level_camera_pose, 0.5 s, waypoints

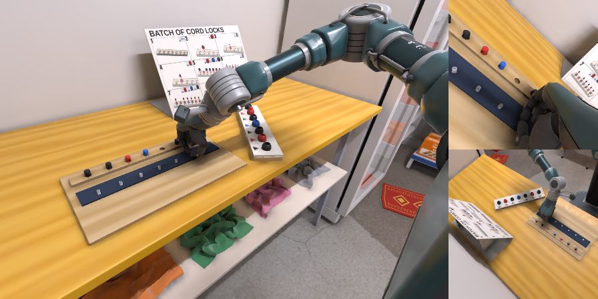R -71 354 530, 0 100 0, -72 0 70, 0, tips 17 35 106, 19 52 108, 7 43 70, -10 41 63, -21 39 57. Base. Camera 367, 2 53 84, 100 -4 0
R482589382500600500428500570000t500500500i500500500m500500500r500500500l500500500 B500500500

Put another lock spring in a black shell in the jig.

R484580383500600500433500574000t500502499i500497498r500500499
